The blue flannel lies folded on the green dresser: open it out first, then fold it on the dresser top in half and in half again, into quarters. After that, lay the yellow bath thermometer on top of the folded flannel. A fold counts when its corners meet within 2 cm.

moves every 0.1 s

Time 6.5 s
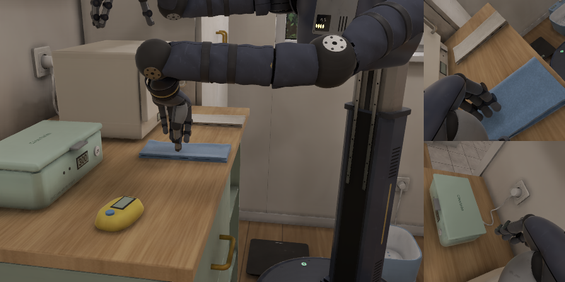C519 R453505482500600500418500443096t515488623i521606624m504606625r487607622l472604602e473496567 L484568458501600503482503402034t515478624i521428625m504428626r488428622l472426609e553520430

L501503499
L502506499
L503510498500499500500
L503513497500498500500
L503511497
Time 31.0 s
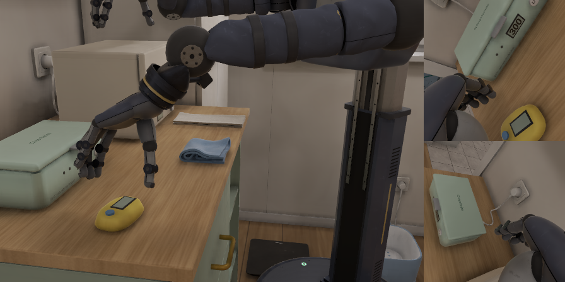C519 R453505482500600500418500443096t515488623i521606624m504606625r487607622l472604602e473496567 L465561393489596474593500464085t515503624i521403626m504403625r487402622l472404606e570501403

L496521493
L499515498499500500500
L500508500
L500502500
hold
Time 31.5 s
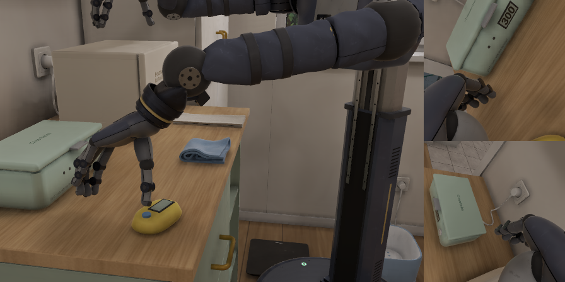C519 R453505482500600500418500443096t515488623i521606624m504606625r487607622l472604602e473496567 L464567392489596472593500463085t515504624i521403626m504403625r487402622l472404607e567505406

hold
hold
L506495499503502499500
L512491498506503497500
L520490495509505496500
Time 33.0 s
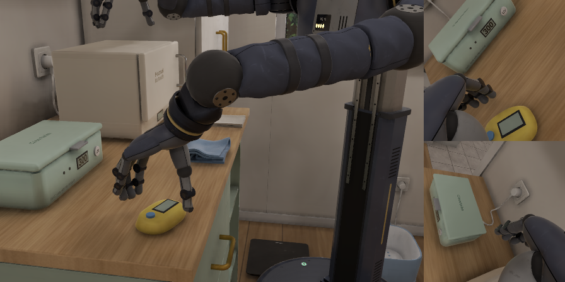C519 R453505482500600500418500443096t515488623i521606624m504606625r487607622l472604602e473496567 L481567390500600500586500449085t515503624i521403626m504403625r487402622l472404607e573508403

L500508500500502499500
L500512500500503500500
L501515500500503500500
L501514500499503500500
L500509500
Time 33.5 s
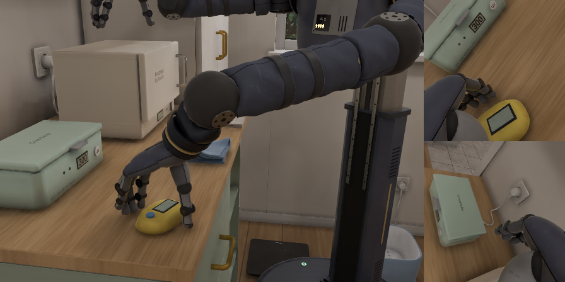C519 R453505482500600500418500443096t515488623i521606624m504606625r487607622l472604602e473496567 L481574390500600500583500445085t515503624i521403626m504403625r487402622l472404607e569511407

L500504500500501500500
hold
hold
Lt500496500i500503500m500504500r500504500l500504502
Lt500488500i500511500m500512500r500512500l500512503
Lt500488500i500511500l500512502
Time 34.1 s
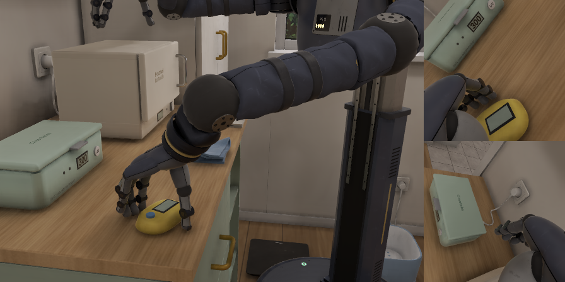C519 R453505482500600500418500443096t515488623i521606624m504606625r487607622l472604602e473496567 L481575390500600500583500444076t515499625i521407626m504407625r487407622l473410609e568511408

Lt500489500i500510500m500512500r500512500l500511500
Lt500489500i500511500m500512500r500512500l500506499
Lt500490500i500511500m500512500r500512500l500507499
Lt500501500i500499500m500504500r500504500l499500500
Lt501493499i500500499m500499499l500499500
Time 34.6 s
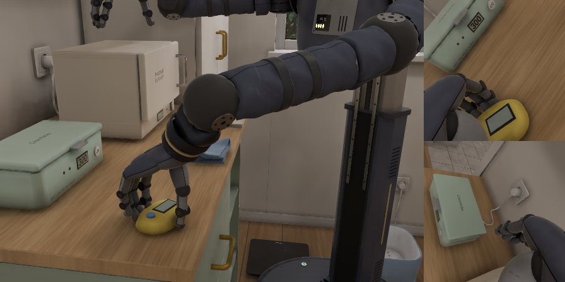C519 R453505482500600500418500443096t515488623i521606624m504606625r487607622l472604602e473496567 L481574390500600500583500444054t515490625i521420626m504421626r487424622l473423609e568511408

Lt501485498i500503499m500500499r500498500l500497500
Lt501481498i500508499m500502499
Lt500485498m500505499r501503499
L500496500t500483498i499512499m500508499l500503500
L500490500
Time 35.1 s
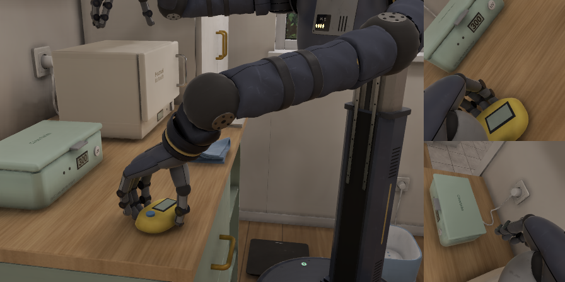C519 R453505482500600500418500443096t515488623i521606624m504606625r487607622l472604602e473496567 L481574390500600500583500444053t515487624i521418625m504419625r488423621l473422609e568511407

L500482502r500503500e509489491
L502476506
L504474513
L505475519
L504482518
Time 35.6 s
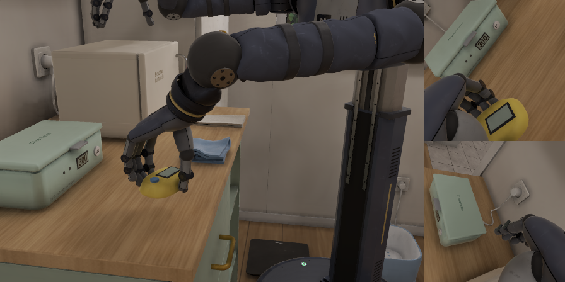C519 R453505482500600500418500443096t515488623i521606624m504606625r487607622l472604602e473496567 L482561396500600500583500444053t515487624i521419625m504420625r487424622l473424609e576505400

L503488513
L502494507
hold
hold
L502500508500498500500
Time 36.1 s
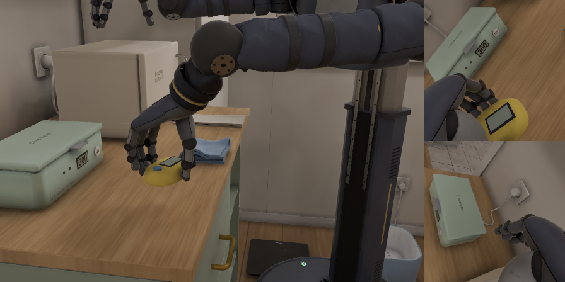C519 R453505482500600500418500443096t515488623i521606624m504606625r487607622l472604602e473496567 L483559399500600500583500445053t515487624i521419625m504420625r487424622l473424609e578504398

L504500518500496500500
L507500530500494500500
L509500542500492500500e516494491
L510499549500491500500e515490492
L511499551500490500500t499482497i500510499m501506499e510488494
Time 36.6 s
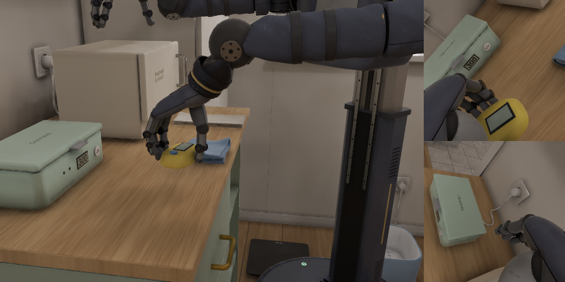C519 R453505482500600500418500443096t515488623i521606624m504606625r487607622l472604602e473496567 L488559420500600499590500457053t515487624i521419625m504420625r487424622l473424609e585501394

L512500551501490500500
L511500552501490500500
L511500552501490500500
L511499552501490500500
L511502549500490500500
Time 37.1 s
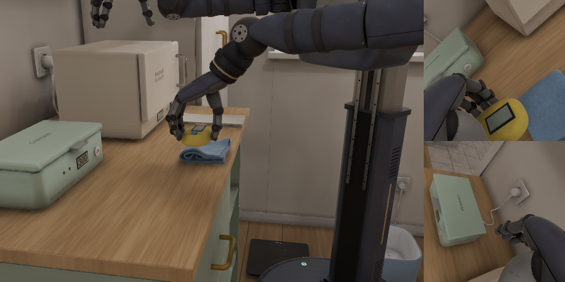C519 R453505482500600500418500443096t515488623i521606624m504606625r487607622l472604602e473496567 L494559448500600500597500475053t514487624i521419625m504420625r487424622l473424609e583499395

L510506544500492500500
L507511535500495500500
L505516526500497499500
L504517516
L502515507
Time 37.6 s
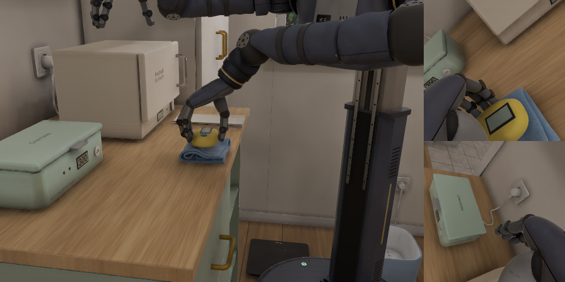C519 R453505482500600500418500443096t515488623i521606624m504606625r487607622l472604602e473496567 L498566463500600500598499482053t514487624i521419625m504420625r487423622l473424609e576506400

L501511502
L501506501e500501500
L500503500t502481498i500511499m500507499l500501500e500499500
Le501499499
L500500500
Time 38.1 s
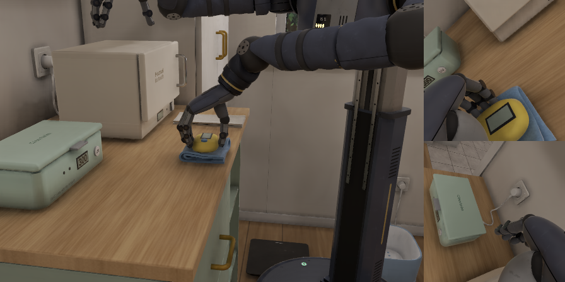C519 R453505482500600500418500443096t515488623i521606624m504606625r487607622l472604602e473496567 L498569464500600500598500482053t515488624i521419625m504420626r487424622l473424609e576507400

hold
Lt501481497
Lt500489499i500504500m500501499r500497500l500495500
Lt500503501i500493501m500491500r500488500l500487500
Lt500514500i500486500m500486500r500486501l500480497
Lt500516500i500486500m500485500r500484500
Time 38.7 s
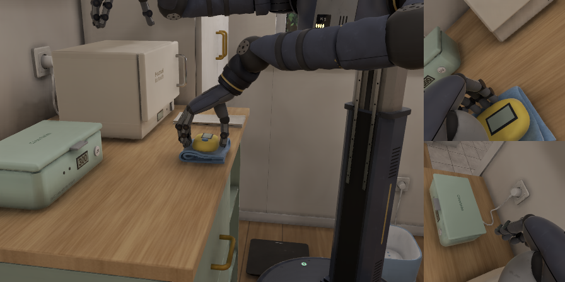C519 R453505482500600500418500443096t515488623i521606624m504606625r487607622l472604602e473496567 L498569464501600500598499482070t515495625i521409626m504409626r487411622l472408608e576507400

Li500491499m500491500
Lt500504499l500497499
Lm500501500r500501500l499500500
Lt500493501i499503501m500503500r500504500l500504502
Lt500486501i499507501m500505500r500505500l500505502
L500499500t500489501i500506501r500504500
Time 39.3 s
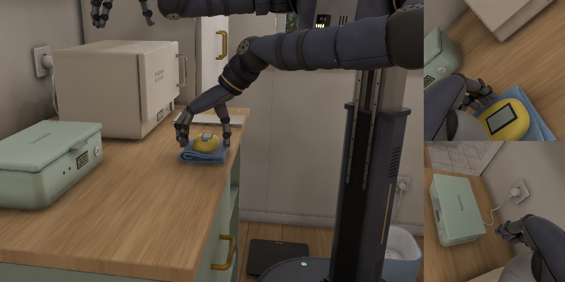C519 R453505482500600500418500443096t515488623i521606624m504606625r487607622l472604602e473496567 L498569464501600500598499482075t515496625i521407626m504406626r487408622l472407608e576507400

L501494500t500496500i500502500r500503500l500502501
L501487500500500501500i500501500m500502500r500504500l500503501
L501476500t500511499i500495499m500496500r500494500l500495498
L503466500i500495499
L508459498e504474493
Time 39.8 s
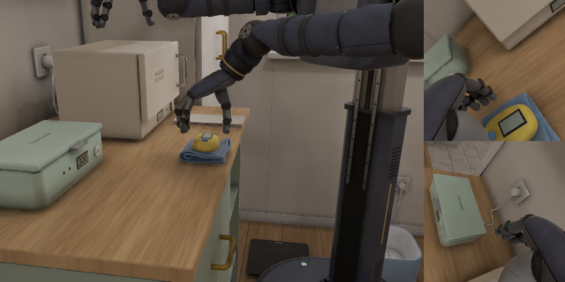C519 R453505482500600500418500443096t515488623i521606624m504606625r487607622l472604602e473496567 L498559464500600500598500482078t515499625i521406626m504406626r487406622l472405607e577502399

L513456498
L517456497
L518458497
L514468498
L509480499
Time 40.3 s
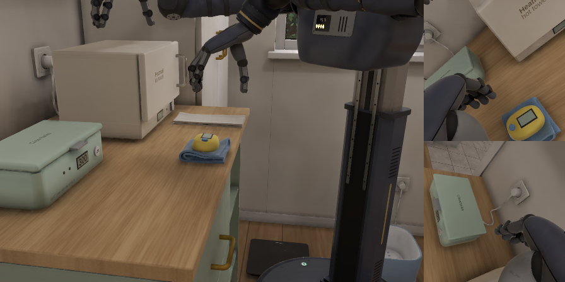C519 R453505482500600500418500443096t515488623i521606624m504606625r487607622l472604602e473496567 L507537462499600500598501482082t515502624i521405625m504405626r487404622l472403606e582490395

L504490499
hold
hold
hold
hold
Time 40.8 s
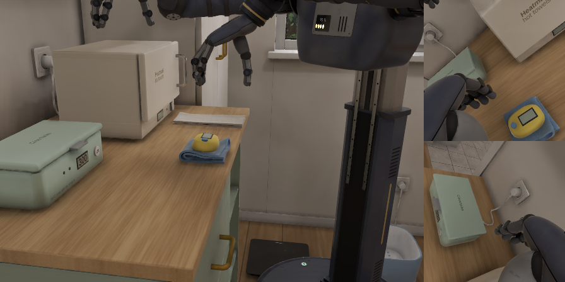C519 R453505482500600500418500443096t515488623i521606624m504606625r487607622l472604602e473496567 L508534462500600500598500482082t515502624i521405625m504405626r487404622l472403606e583488394

hold
hold
hold
hold
hold
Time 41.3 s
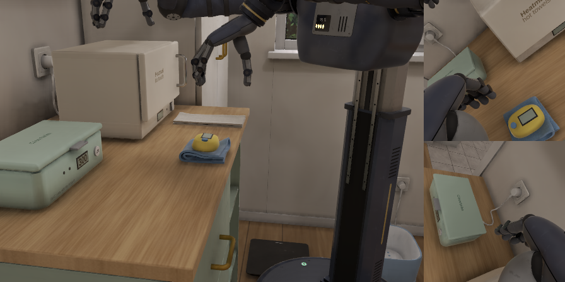C519 R453505482500600500418500443096t515488623i521606624m504606625r487607622l472604602e473496567 L508534462500600500598500482082t515502624i521405625m504405626r487404622l472403606e583488394

done
